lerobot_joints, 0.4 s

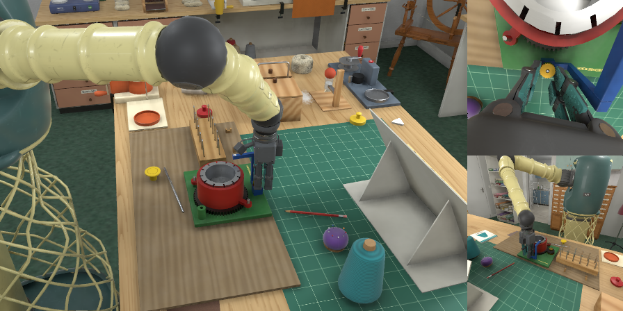R joints 110 47 37 104 -85 -51 70, 701 -332 73, 0 0 -100, 37 93 0, 26. Torso joints 842. Base. Camera 218 -1276 919, 31 75 -58, 92 -38 0
{"j1.pos": 109.8, "j2.pos": 47.0, "j3.pos": 37.2, "j4.pos": 104.3, "j5.pos": -84.5, "j6.pos": -50.6, "j7.pos": 70.4, "grip.pos": 23, "t1.pos": 842.1, "forward.pos": 0.0, "left.pos": 0.0, "turn_left.pos": 0.0}

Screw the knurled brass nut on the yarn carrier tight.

{"j1.pos": 110.4, "j2.pos": 47.0, "j3.pos": 36.1, "j4.pos": 104.7, "j5.pos": -84.3, "j6.pos": -49.8, "j7.pos": 92.3, "grip.pos": 17, "t1.pos": 842.8, "forward.pos": 0.0, "left.pos": 0.0, "turn_left.pos": 0.0}
